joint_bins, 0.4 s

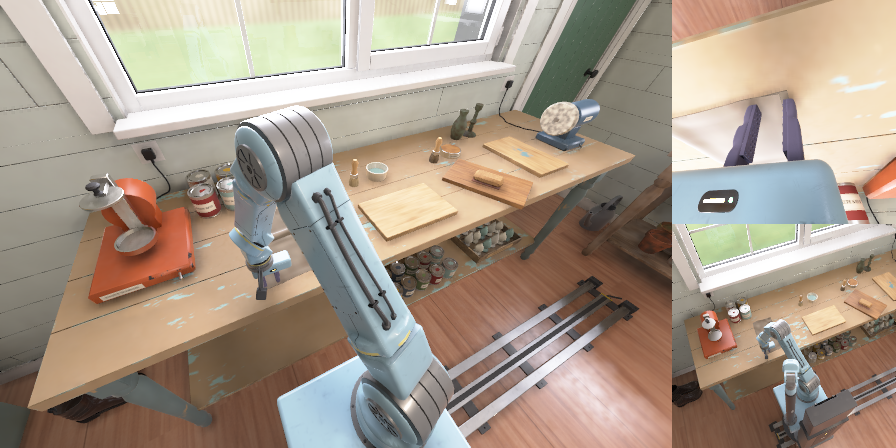R joints -18 34 3 121 -9 29 14, 462 157 896, 0 2 -100, 0 100 2, 27. Torso joints 535. Base. Camera 13 149 1526, 64 -31 -70, -43 -90 0

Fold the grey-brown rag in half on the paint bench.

130 128 129 128 128 130 126 42 128 128 128 128
